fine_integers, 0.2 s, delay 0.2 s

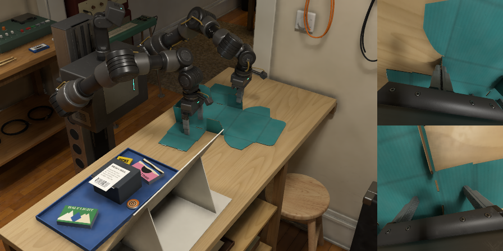R 525 -10 865, 5 1 -100, 14 -99 0, 110. L 607 211 898, -6 -1 -100, 13 -99 0, 2. Base. Camera 1380 -1245 1879, -48 67 -56, 82 57 -1
52468,-1046,86511,-31280,-2167,-846,10958,60651,21128,89847,31295,2110,-1024,209,0,0,0

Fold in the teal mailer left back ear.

52618,-1048,85496,-31283,-2176,-832,10966,60662,21140,89888,31343,2116,-484,302,-16,-1,1
